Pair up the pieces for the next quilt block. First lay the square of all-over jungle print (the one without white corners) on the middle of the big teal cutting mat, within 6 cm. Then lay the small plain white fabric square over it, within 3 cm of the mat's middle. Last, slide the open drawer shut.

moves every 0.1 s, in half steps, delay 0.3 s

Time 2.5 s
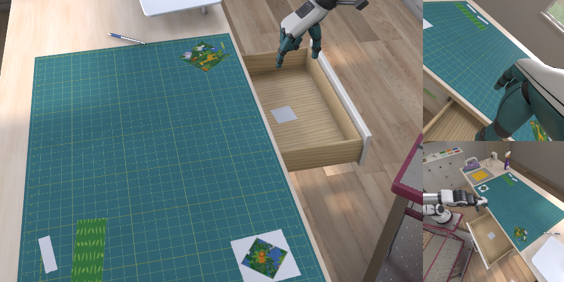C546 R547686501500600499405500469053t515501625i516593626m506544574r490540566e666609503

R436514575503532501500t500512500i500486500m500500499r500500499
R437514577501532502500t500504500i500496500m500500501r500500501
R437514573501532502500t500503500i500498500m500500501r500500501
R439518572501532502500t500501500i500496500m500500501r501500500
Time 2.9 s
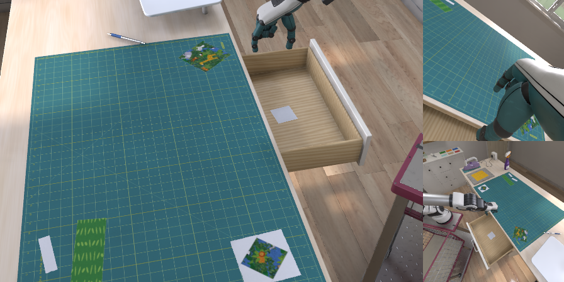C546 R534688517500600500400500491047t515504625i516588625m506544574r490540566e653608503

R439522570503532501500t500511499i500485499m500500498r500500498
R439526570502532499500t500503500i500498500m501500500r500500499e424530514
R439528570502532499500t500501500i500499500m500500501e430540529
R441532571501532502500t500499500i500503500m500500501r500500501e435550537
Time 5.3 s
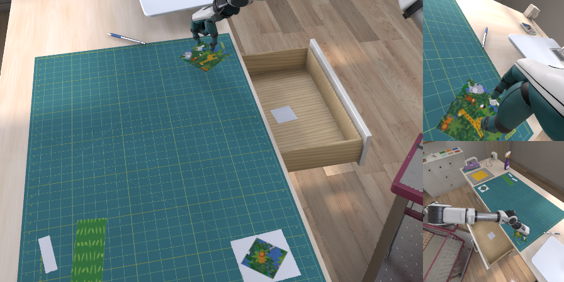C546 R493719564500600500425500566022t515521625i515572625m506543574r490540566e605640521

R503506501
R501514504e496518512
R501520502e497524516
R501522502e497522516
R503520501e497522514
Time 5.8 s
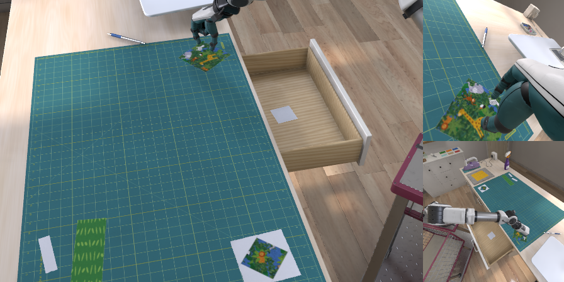C546 R493719565500600500425500566022t515521625i515572625m506543574r490540566e605641522

R501518502e499520513
R501512502e498520511
R501510502e498520511
R503506503e500518513
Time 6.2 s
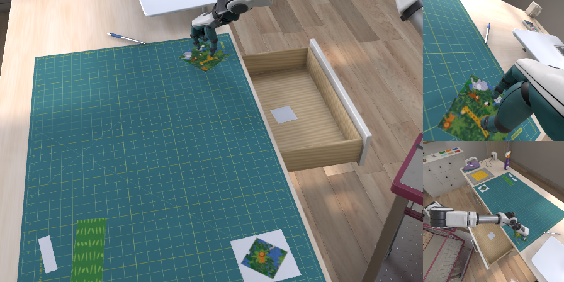C546 R493724565500600500425500566022t515521625i515572625m506543574r490540566e605645525

R503504503e500516511
Rt499501499e498512507
hold
hold
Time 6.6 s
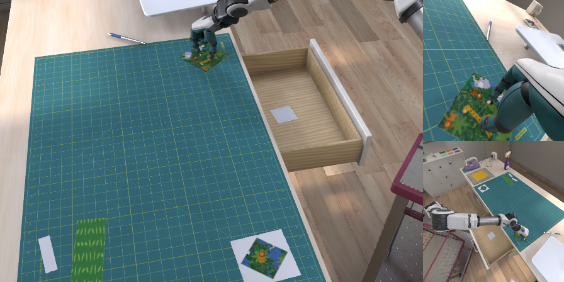C546 R493727565500600500425500566022t516521625i515572625m506543574r490540566e605648527

hold
R503504501496500495500
R501504502492500490500
Rt500504500i500496500
R504506500497500497500
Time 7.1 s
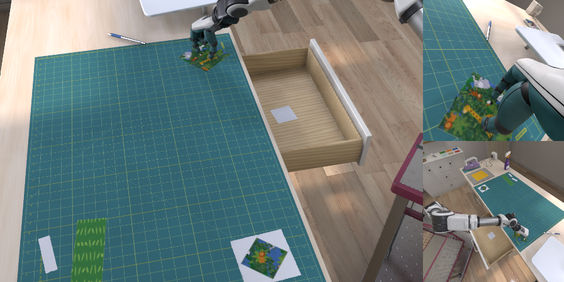C546 R492727565500600500425500566022t515521624i515572625m506543574r490540566e605649528

Rt500504500i500496500
Rt500503500i500495500
R506506498t500503500
Rt500503500i500499500
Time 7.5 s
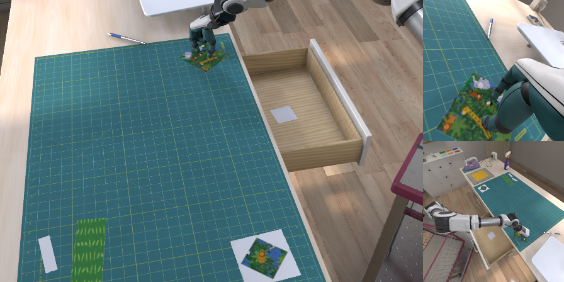C546 R492727566503600497425504566018t515524624i515571625m506543574r490540566e604651528

Rt500503501
Rt500503501
Rt500504500i500499500
Rt500506500
Rt500505500
Rt500505500
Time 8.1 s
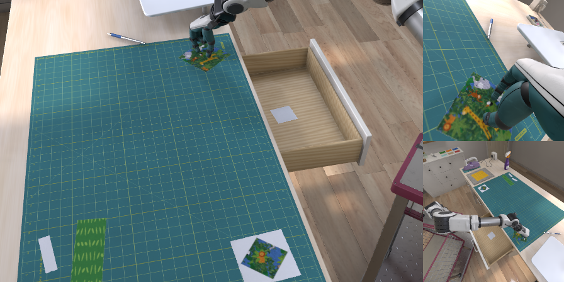C546 R492727566503600497425504566013t515529625i515571625m506543574r490540566e604651528

Rt500505500
Rt500505500
Rt500505500
Rt500505500
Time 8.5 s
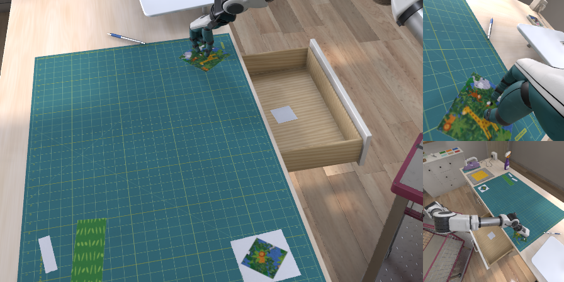C546 R492727565503600497425504566007t515535625i515571625m506543574r490540566e604651528

Rt500506500
hold
Rt500504499
Rt501516494i502482496m500500499r500500499
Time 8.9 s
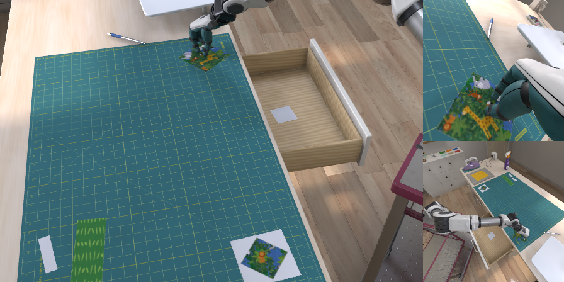C546 R492727565503600497425504566001t515541625i515571625m506543574r490540566e604651528

Rt503530485i505467488m500500497r500500497
Rt505536477i508460480m500500497
Rt504534479m500500497r500500497
Ri500468482m500500497r500500497
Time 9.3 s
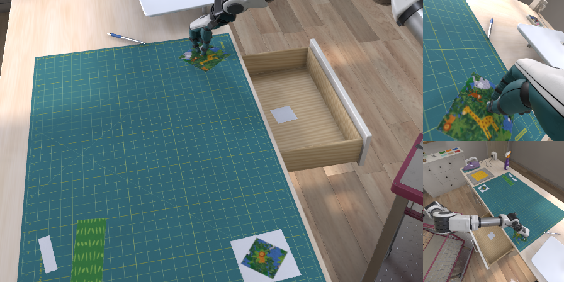C546 R492727565503600497425504566000t516550623i515568625m506543574r490540566e604651528

Rt502493503i497502502m500499503r500500503
hold
Ri498501502
Ri499498501
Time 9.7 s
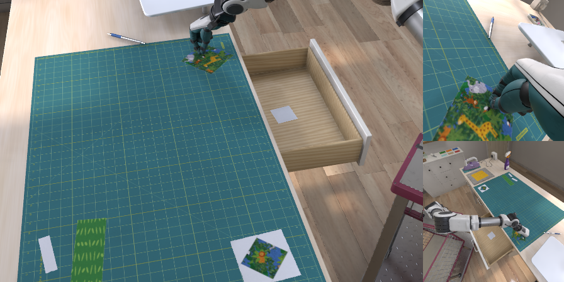C546 R492727565504600497425505566000t512554622i517560624m506545571r490540562e604651528

Ri500497501
Ri500496500
Ri501494500
Ri501493499
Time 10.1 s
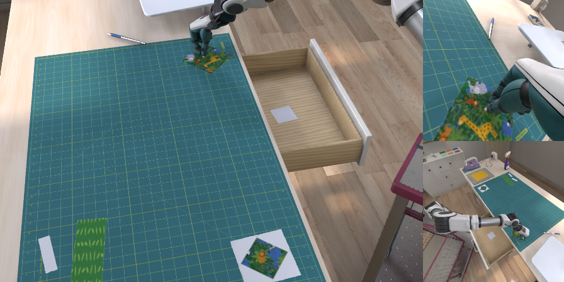C546 R492727565503600497425505566000t514546625i516559625m506544573r490540566e604651528

Ri501492498
Rt501503499i501491498
hold
hold
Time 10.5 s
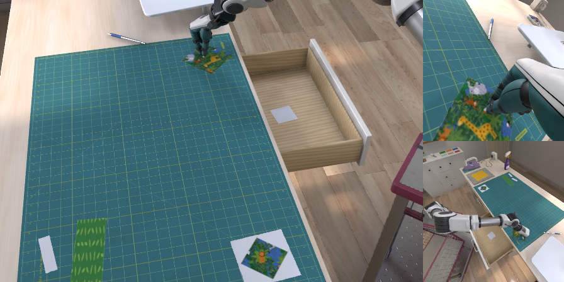C546 R492727565503600497425505566000t514544625i516556627m506544574r490540566e604651528

Rt502513496i502489496
Rt504529488i505474488m500500497r500500498
Rt506542478i508462477r500500497
Rt508544474i509459473m500500497r500500497
Rt509542475i509459473m500500497r500500497
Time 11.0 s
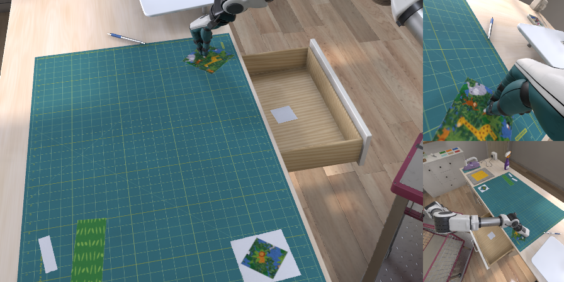C546 R492727565503600497425505566000t514543625i517554626m506543574r490540566e604651528

Rm500500497r500500497
Rt513537478i507470479m500500497r500500497
Rt512534479i505475482m500500497r500501497
Rt512533480m500500497r500501497
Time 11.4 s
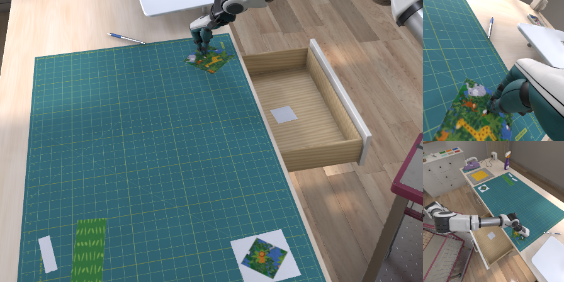C546 R492727565504600497425505566000t508551622i518543623m506545571r490540562e604651528

Ri506475481m500500497
Rt507488503i498513505m500498499r500501500
Rt507487503m500496501r500500504
Rt508506496i502493497r500499505
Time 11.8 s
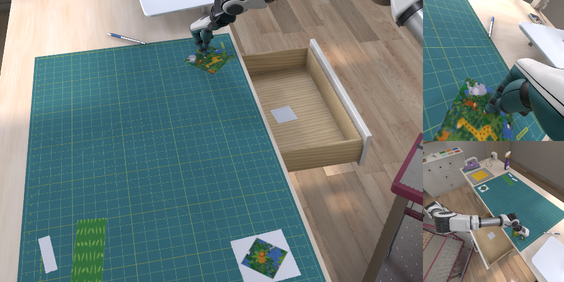C546 R492728565504600497425505566000t508555621i519539621m506548569r490541558e604651528

Rt507505499i501496498m501500497r500501498
R503494501t510523491i504484490m501500497r500501497
R503490501t512534481i507475481m500500497
R504486500t512534481i506476482m500500498r500500499
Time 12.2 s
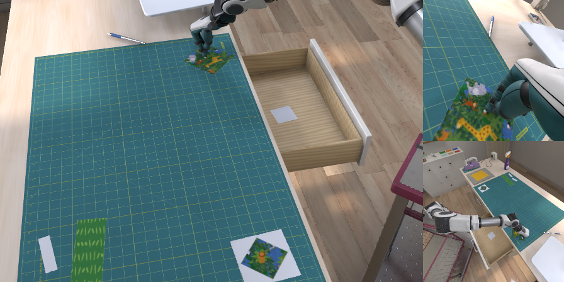C546 R492728565504600496425505566000t508551620i518542622m506545570r490541561e604651528

R504482500t512528481i505478484r500501498
R504478500m500499499
R502478499
R500478500t510520486i504484488m500499498r500501498
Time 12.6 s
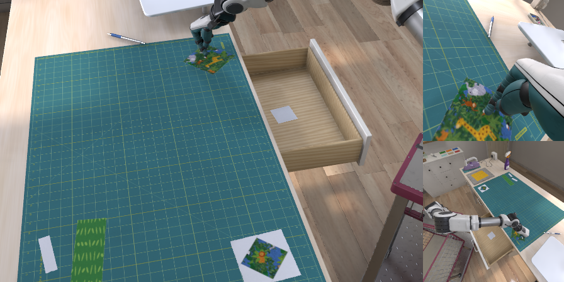C546 R493727565504600496425505566000t508555620i520536618m506548567r490542558e604651528

R500480500t509512492i503491494m500501498r500501498
R503482501t508504498i502499500m500501498r500501498
Rt506496501i500507504m500500498r500501498
Rt505488504i499514506m500500498
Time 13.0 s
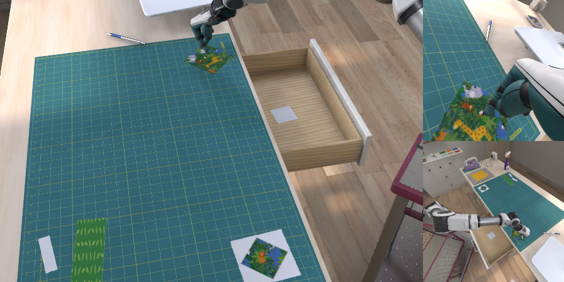C546 R492723565504600496425505566000t508558617i520534618m506549566r490543556e604650528

Rt505489505i500513506m500497500r500500501
Ri500512505m500496501r500499504
Rt502493503i501510504m500496501
Rt503485504i500524506m500496512r500498505
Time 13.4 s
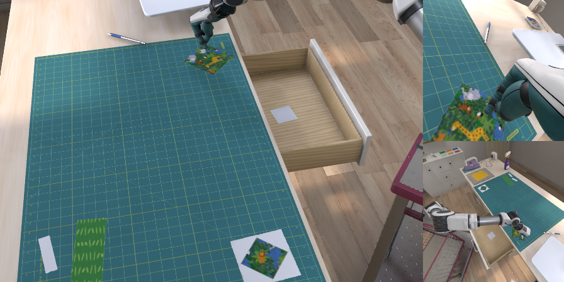C546 R492721565504600496425505566000t508554618i519538620m506549564r490544554e605649528

Rt502464507i502543506m499502535r500494525
Rt502450503i503551499m498537555r498518556
Rt503455499m499561545r497552558
Ri502521495m499555521r498568535
